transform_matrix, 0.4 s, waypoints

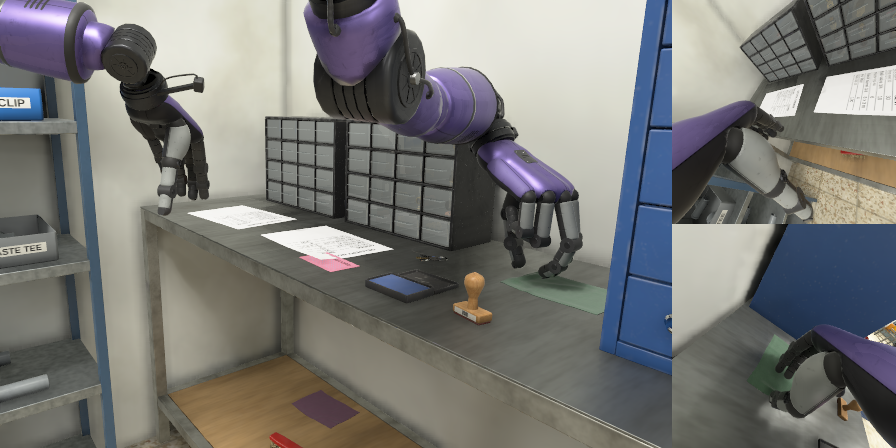R 663 -784 921, -1 -2 -100, -75 -66 2, 44, tips 26 47 217, 42 117 219, 11 117 219, -17 70 115, -37 68 104. L 764 -27 1006, 0 0 -100, -100 0 0, 168, tips 26 19 216, 37 -182 218, 7 -183 219, -22 -184 213, -49 -181 180. Camera -349 -502 1207, 97 11 -22, 11 -99 1
right matrix: 0.658 -0.752 -0.014 0.663 -0.753 -0.658 -0.015 -0.784 0.002 0.021 -1.000 0.921; gripper: 0.044; thumb: 0.026 0.047 0.217; index: 0.042 0.117 0.219; middle: 0.011 0.117 0.219; ring: -0.017 0.070 0.115; little: -0.037 0.068 0.104
left matrix: 0.001 -1.000 0.000 0.764 -1.000 -0.001 -0.002 -0.027 0.002 0.000 -1.000 1.006; gripper: 0.168; thumb: 0.026 0.019 0.216; index: 0.037 -0.182 0.218; middle: 0.007 -0.183 0.219; ring: -0.022 -0.184 0.213; little: -0.049 -0.181 0.180

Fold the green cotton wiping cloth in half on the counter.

right matrix: 0.649 -0.761 -0.015 0.664 -0.761 -0.649 -0.010 -0.785 -0.002 0.018 -1.000 0.914; thumb: 0.026 0.046 0.218; middle: 0.011 0.118 0.219; ring: -0.018 0.071 0.114
